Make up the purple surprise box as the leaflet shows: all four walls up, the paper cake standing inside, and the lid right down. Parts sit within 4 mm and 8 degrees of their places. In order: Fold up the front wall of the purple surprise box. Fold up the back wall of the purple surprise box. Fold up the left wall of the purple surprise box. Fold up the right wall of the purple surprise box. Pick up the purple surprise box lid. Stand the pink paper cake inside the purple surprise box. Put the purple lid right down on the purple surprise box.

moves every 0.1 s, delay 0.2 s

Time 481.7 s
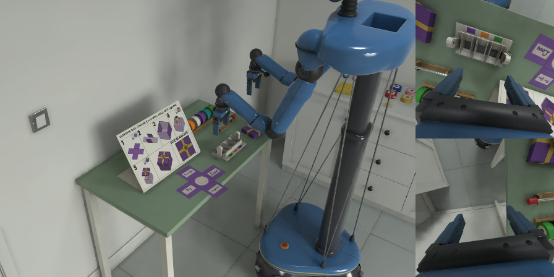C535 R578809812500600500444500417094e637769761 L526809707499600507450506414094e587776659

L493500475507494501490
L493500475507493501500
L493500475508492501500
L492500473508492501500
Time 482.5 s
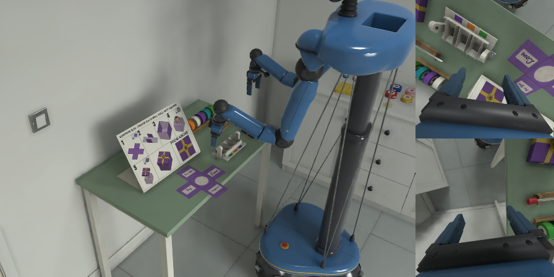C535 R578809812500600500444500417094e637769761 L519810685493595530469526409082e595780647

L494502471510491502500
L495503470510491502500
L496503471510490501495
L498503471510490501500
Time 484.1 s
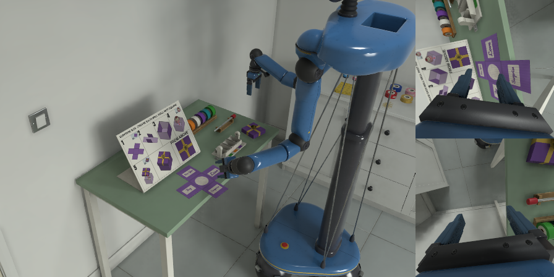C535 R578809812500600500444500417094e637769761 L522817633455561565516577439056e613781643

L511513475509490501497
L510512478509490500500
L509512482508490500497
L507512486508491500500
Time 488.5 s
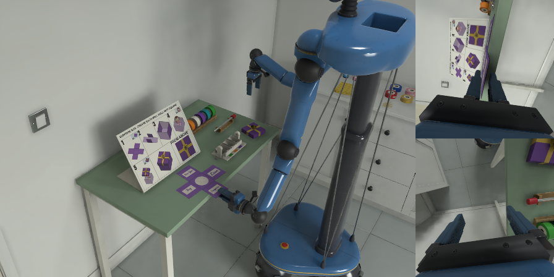C535 R578809812500600500444500417094e637769761 L522842625427501568500600499020e596778622

hold
hold
L500499500500500500480
hold
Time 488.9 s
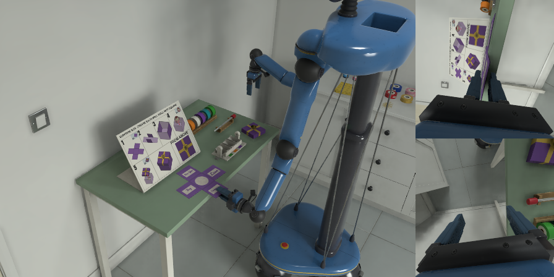C535 R578809812500600500444500417094e637769761 L521842626427500568500600500020e595778623

L500500500
hold
hold
hold
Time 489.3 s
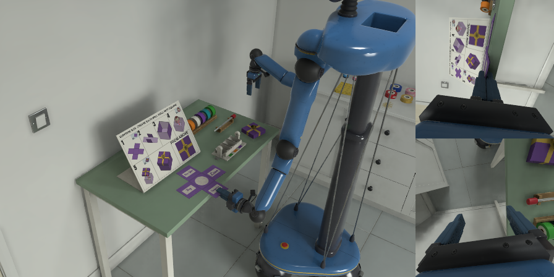C535 R578809812500600500444500417094e637769761 L521841626427500568500600500005e595778623

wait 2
L500499500498500499500
L500498499497500497500
L501497500496500495500
L501497500496500495500
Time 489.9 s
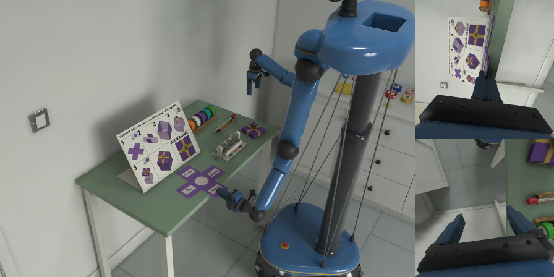C535 R578809812500600500444500417094e637769761 L521841626427502568501600498005e596778624

L500497500495500495500
L500496500495500494500
L500495500494499494500
L500495501494500493500
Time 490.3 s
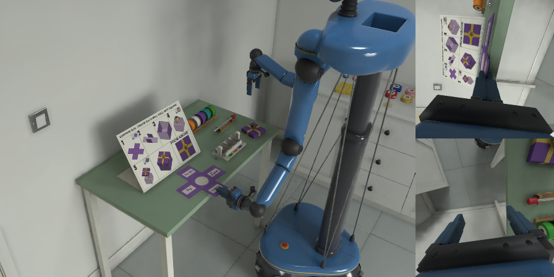C535 R578809812500600500444500417094e637769761 L521840626428513568509599491005e602780631

L500495502493500493500
L500494502493500493500
L499494501493500492500
L498495501492500491500
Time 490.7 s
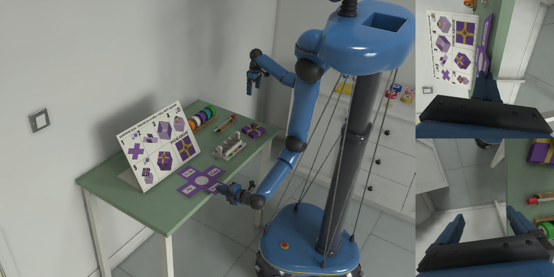C535 R578809812500600500444500417094e637769761 L521838626430528566520596481005e608781638

L497494501492500491500
L497494502492500491500
L498494502491500491500
L498494502491500491500
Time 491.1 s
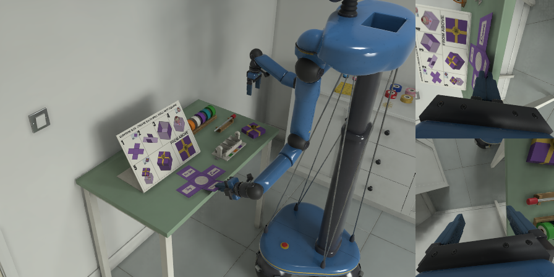C535 R578809812500600500444500417094e637769761 L520835627435544561532590470005e612781642

L497494502491500490500
L497495502491500490500
L497495503491500490500
L497494504491500490500
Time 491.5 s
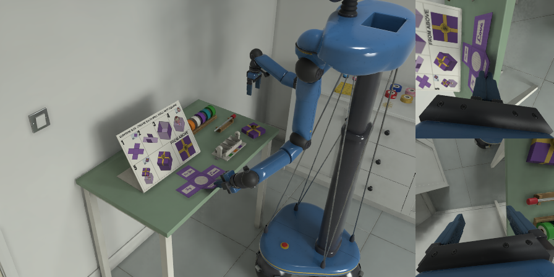C535 R578809812500600500444500417094e637769761 L519833628442561554545579458005e614781644

L497494504490500489500
L497495504490500489500
L495495504491500490500
L494495503491500490500
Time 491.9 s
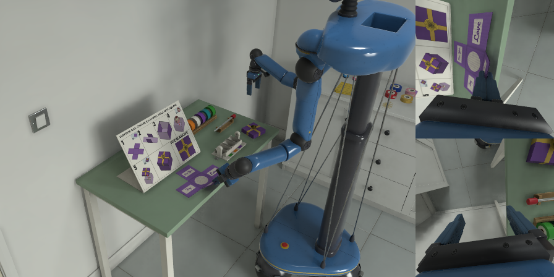C535 R578809812500600500444500417094e637769761 L517830629453577543556564447005e614781644

L495496503490500489500
L496497505490500489500
L496496505491500489500
L496496505491501489500
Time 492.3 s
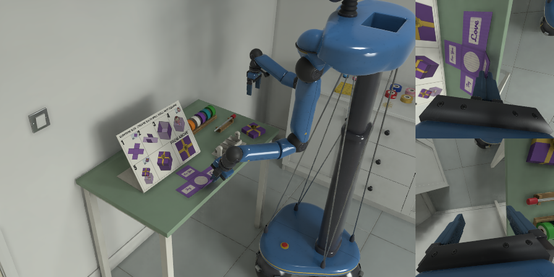C535 R578809812500600500444500417094e637769761 L515828631466589531565546440005e610781641

L495498505491501490500
L495498504491500490500
L495498504491500490500
L495499505491500490500
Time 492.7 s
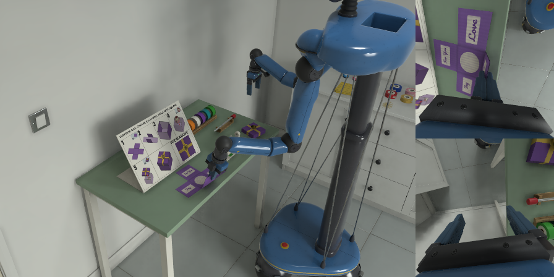C535 R578809812500600500444500417094e637769761 L513827633481597518571526434005e603781640

L496499505491500490500
L496499504492500491500
L496499504492500491500
L495499504492500491500
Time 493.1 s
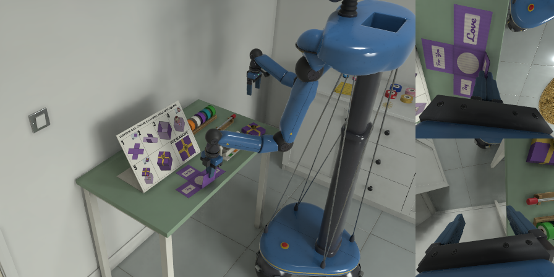C535 R578809812500600500444500417094e637769761 L511827635496600504573506432005e593779640

L495500503493500492500
L495500503493500492500
L496501504493500492500
L496501504494500493500
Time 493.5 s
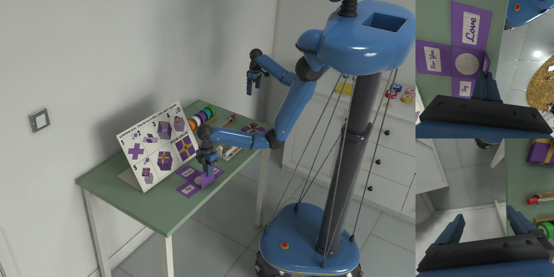C535 R578809812500600500444500417094e637769761 L509827637509599492573488432005e584777641

L497501503494500494500
L498502502495500494500
L498502501495500494500
L498502501495500495500
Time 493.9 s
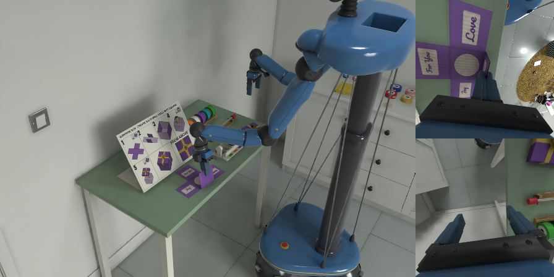C535 R578809812500600500444500417094e637769761 L507827638519596482571474434005e576774644

L499502501496500496500
L499502501497501496500
hold
hold
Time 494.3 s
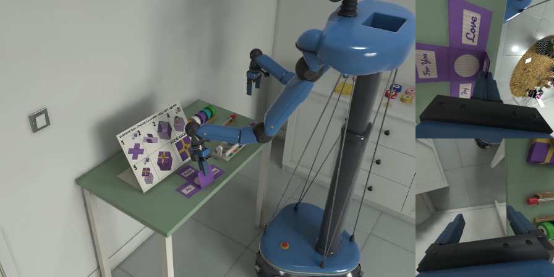C535 R578809812500600500444500417094e637769761 L506827639526593476568464437005e571772645

hold
L501500498502500502500
L503500498504500505500
L504499497506500507500
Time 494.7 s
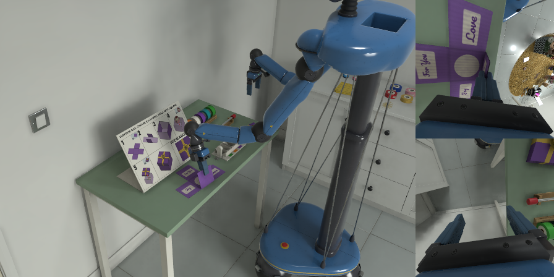C535 R578809812500600500444500417094e637769761 L506827639527593475568463436005e569771646

L505499496508500508500
L505498496509500509500
L506498495508500509500
L505499495508500509500
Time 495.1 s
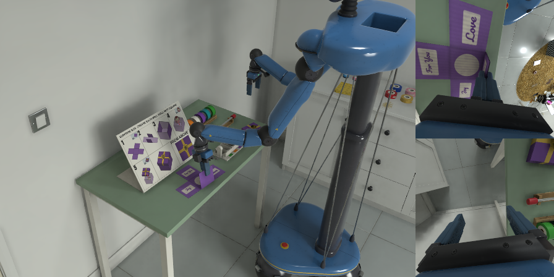C535 R578809812500600500444500417094e637769761 L508827638517597485571477433005e576774644

L504500496508500508500
L502500497507500507500
L502500498505499506540
L502500499503500503540
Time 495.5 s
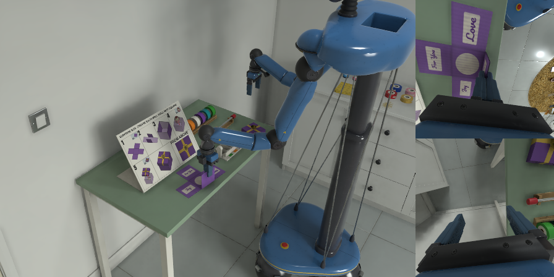C535 R578809812500600500444500417094e637769761 L510827636504600497573495432005e586777641

L501500500501500501540
L500500500500500500538
hold
hold
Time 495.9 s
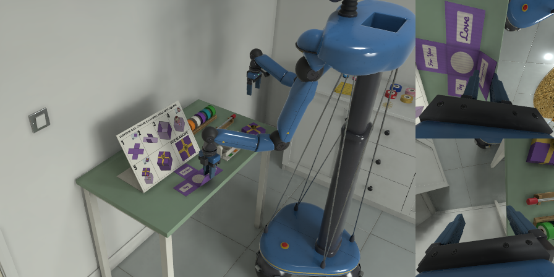C535 R578809812500600500444500417094e637769761 L510827636500600501573501432034e589778640

hold
hold
L500500500502500502500
L501501499504500505500
L502502498505500506500
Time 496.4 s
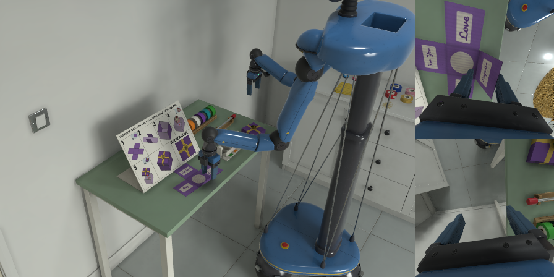C535 R578809812500600500444500417094e637769761 L510827636500600501573501432050e589778640

L501502499507500507500
L501503499508500509500
L502503499508500510500
L503502499509500510500
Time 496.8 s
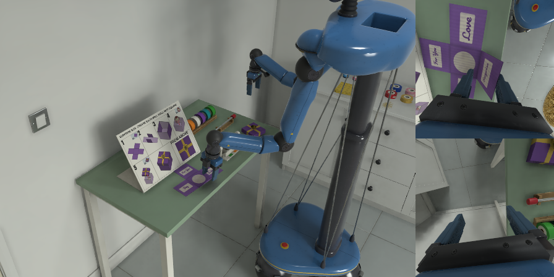C535 R578809812500600500444500417094e637769761 L511828635490599510572514432050e594779640

L502501498510500510500
L501502498509500510500
L502502499508500510500
L502501499508500509500
